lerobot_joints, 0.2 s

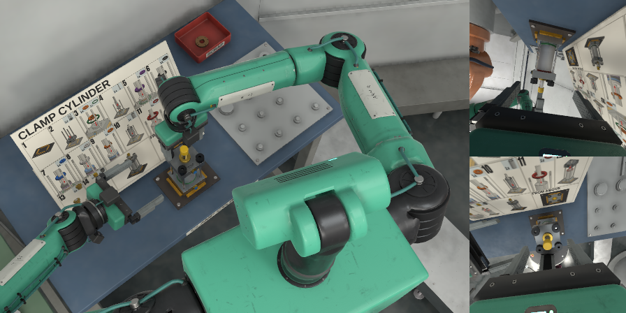R joints 73 17 -82 107 -105 98 75, 484 16 196, 0 0 -100, 21 -98 0, 80. L joints 44 64 -84 114 -5 21 55, 464 134 138, 26 -94 -21, 96 26 0, 110. Torso joints 761. Base. Camera -90 230 1436, 36 -22 -91, -46 -89 4
{"right_j1.pos": 72.8, "right_j2.pos": 17.4, "right_j3.pos": -81.6, "right_j4.pos": 106.6, "right_j5.pos": -105.2, "right_j6.pos": 97.6, "right_j7.pos": 75.0, "right_grip.pos": 72, "left_j1.pos": 44.4, "left_j2.pos": 63.8, "left_j3.pos": -84.4, "left_j4.pos": 114.0, "left_j5.pos": -4.9, "left_j6.pos": 20.7, "left_j7.pos": 54.9, "left_grip.pos": 100, "t1.pos": 761.3, "forward.pos": 0.0, "left.pos": 0.0, "turn_left.pos": 0.0}

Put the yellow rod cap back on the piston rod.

{"right_j1.pos": 74.8, "right_j2.pos": 18.5, "right_j3.pos": -79.6, "right_j4.pos": 108.4, "right_j5.pos": -102.5, "right_j6.pos": 99.7, "right_j7.pos": 75.5, "right_grip.pos": 100, "left_j1.pos": 44.5, "left_j2.pos": 63.8, "left_j3.pos": -84.4, "left_j4.pos": 114.1, "left_j5.pos": -4.9, "left_j6.pos": 20.6, "left_j7.pos": 54.9, "left_grip.pos": 100, "t1.pos": 761.3, "forward.pos": 0.0, "left.pos": 0.2, "turn_left.pos": 0.0}
